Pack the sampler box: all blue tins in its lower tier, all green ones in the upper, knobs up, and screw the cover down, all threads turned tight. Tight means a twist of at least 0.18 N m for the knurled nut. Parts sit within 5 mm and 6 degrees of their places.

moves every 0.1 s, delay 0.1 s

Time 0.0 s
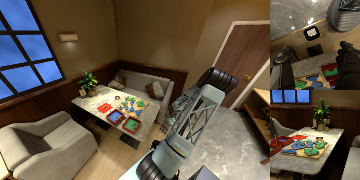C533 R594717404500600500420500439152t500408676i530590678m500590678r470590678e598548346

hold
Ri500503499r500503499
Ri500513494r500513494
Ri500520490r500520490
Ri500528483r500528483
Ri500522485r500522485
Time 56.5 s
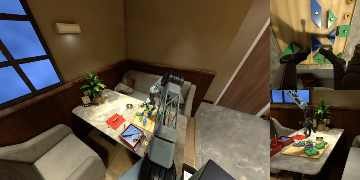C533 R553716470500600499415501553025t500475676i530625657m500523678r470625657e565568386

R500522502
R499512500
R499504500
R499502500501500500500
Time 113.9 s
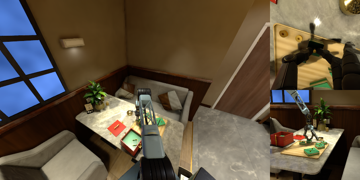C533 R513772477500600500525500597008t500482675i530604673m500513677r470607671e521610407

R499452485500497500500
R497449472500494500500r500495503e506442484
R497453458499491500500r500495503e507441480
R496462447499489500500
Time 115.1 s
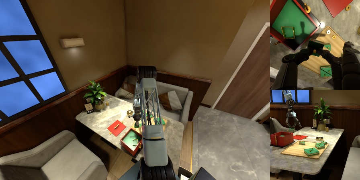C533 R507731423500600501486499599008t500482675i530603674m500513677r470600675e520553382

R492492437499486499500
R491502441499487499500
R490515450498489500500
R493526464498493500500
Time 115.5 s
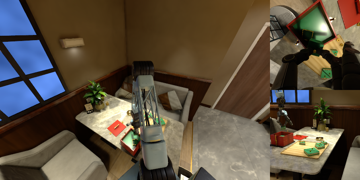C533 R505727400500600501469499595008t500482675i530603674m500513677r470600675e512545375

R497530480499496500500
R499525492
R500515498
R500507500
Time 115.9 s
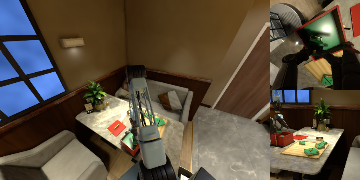C533 R503739387500600500461500592008t500482675i530603674m500513677r470600675e504554380

R499503501
hold
R500500500
hold
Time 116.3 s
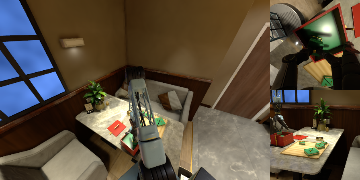C533 R503741387500600500461500592008t500482675i530603674m500513677r470600675e503556381

hold
R500500500
R501501500
R502503501
R502507502500501499500
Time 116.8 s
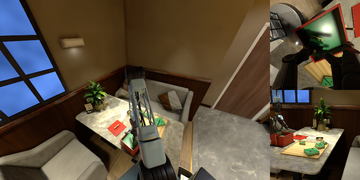C533 R503741387500600500461500592008t500482675i530603674m500513677r470600675e503556382

R501513502498501498500
R500516501497500496500
R499515502497500495500
R498512500497500496500
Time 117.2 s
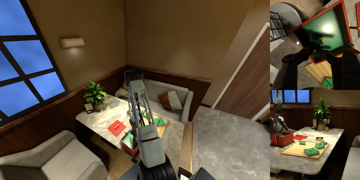C533 R503746388503600498461503592008t500482675i530603674m500513677r470600675e500561384

R498508501498500497500
R500506500
hold
R500501500
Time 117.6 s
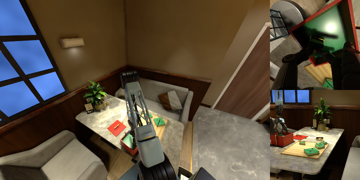C533 R503750388507600495462508592008t500482675i530603674m500513677r470600675e494565385

R500500501
hold
hold
hold
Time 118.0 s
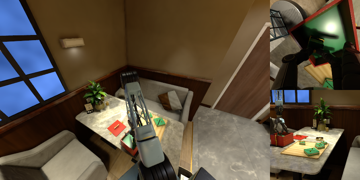C533 R503750388507600495462508592008t500482675i530603674m500513677r470600675e494565386

R500500499
R499502500
R498503500
R498502501
R498501501
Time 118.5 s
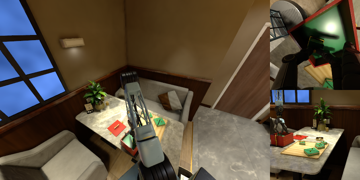C533 R502751388507600495462508592008t500482675i530603674m500513677r470600675e494566386

R498501502
R498501501501500501500
R500502499502500503500
R502504498503500504500
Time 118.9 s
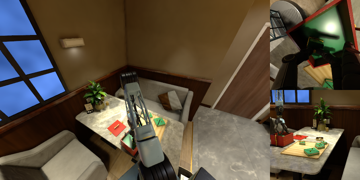C533 R502751389507600495462507592008t500482675i530603674m500513677r470600675e493567386

R504505498503500504500
R503505498503500504500
R502504499502500503500
R501502499
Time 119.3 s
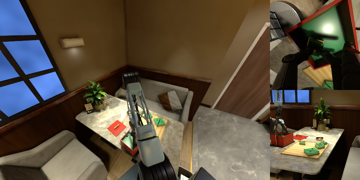C533 R503753388501600499461501592008t500482675i530603674m500513677r470600675e497568388

hold
hold
hold
R501502500
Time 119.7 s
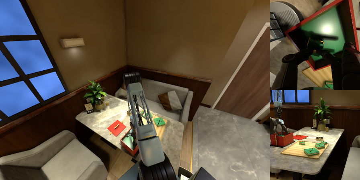C533 R503753388500600500461500592008t500482675i530603674m500513677r470600675e498569389

R500505500
R500507500
R500506500
R501504499
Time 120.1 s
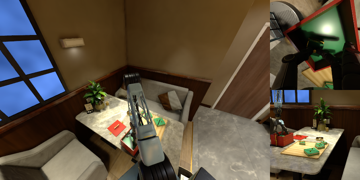C533 R503755388500600500461500592008t500482675i530603674m500513677r470600675e498570390

R500502500
R500501500
hold
hold
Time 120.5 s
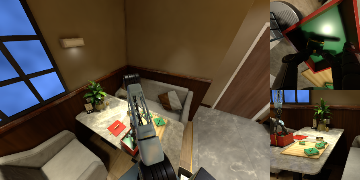C533 R503757388500600500461500592008t500482675i530603674m500513677r470600675e498572390

Rt500506498i500504497m500491497
Rt500502499i500502499m500497499
Rt500499500i500501500m500501500
hold
R500499499t500499500
Rt500499500i500499500m500501500
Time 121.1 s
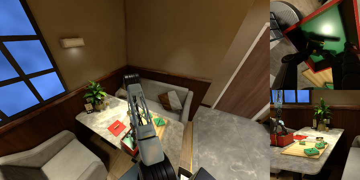C533 R503756388500600500461500592011t500480675i530602674m500515677r470600675e498572390

R500497500t500498500i500504498m500502500r500505497
R500493500i500503499m500502500
R501483501t500499500i500506497m500502500r500507496
R504473503t500498500i500511492m500503500r500513491
